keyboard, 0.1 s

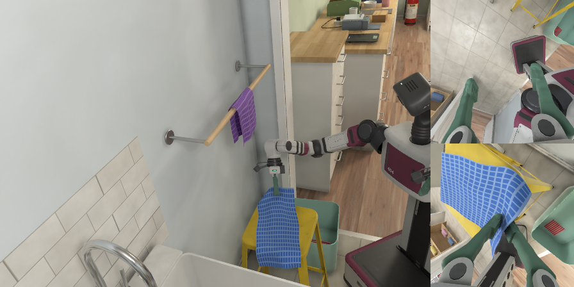R 110 1103 1251, -6 85 -52, 11 52 85, 2. L 525 786 763, 0 100 0, -34 0 94, 100. Camera 1799, -8 54 84, 99 15 0

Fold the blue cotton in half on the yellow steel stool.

R> d8 r2 w10 i2 e2 x2
